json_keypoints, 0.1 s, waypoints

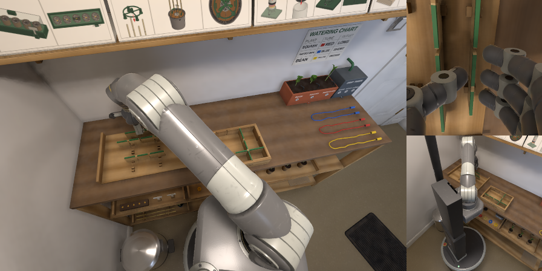R 528 533 97, 11 3 -99, 95 30 11, 14, tips 0 -20 176, 30 18 178, 0 17 178, -30 17 178. Base. Head 5 58. Camera 9 163 885, 53 5 -85, 9 -100 0
{"arm": {"points": [515.1, 529.6, 216.2, 511.8, 528.2, 95.0, 544.0, 538.2, 98.8], "thumb": [0.0, -19.9, 175.7], "index": [30.3, 17.9, 178.5], "middle": [0.0, 17.3, 177.9], "ring": [-30.3, 17.4, 177.9]}, "base": [0.0, 0.0, 0.000], "head": [0.088, 1.012]}

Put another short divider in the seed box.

{"arm": {"points": [516.5, 537.3, 210.5, 513.6, 536.7, 89.3, 545.7, 546.7, 93.2], "thumb": [0.0, -19.7, 175.6], "index": [30.3, 18.6, 178.5], "middle": [0.0, 17.4, 177.8], "ring": [-30.3, 17.0, 177.9]}, "head": [0.105, 1.013]}
